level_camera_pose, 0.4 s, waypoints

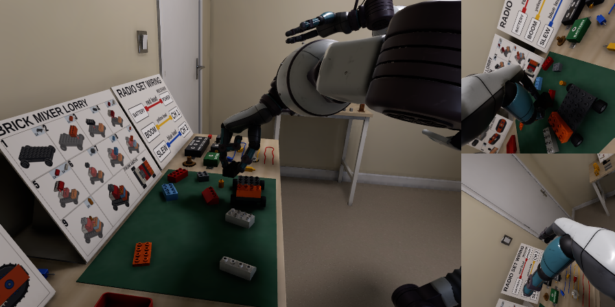R 224 -36 1108, -95 25 -17, -12 22 97, 119, tips 21 -14 152, 30 130 154, 6 130 155. L 19 309 746, -18 89 -41, 92 1 -39, 12, tips 21 -35 153, 23 -80 154, 9 -56 79. Base. Camera 414, 1 35 94, 100 -4 0
R556491527405525483488522597119t500500500i500500500m500500500 L505577436482589459592501461012t500500500i500500500m500500500 B500500500

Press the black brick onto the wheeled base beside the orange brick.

L515581444496589454600500491000t503471490i505530489
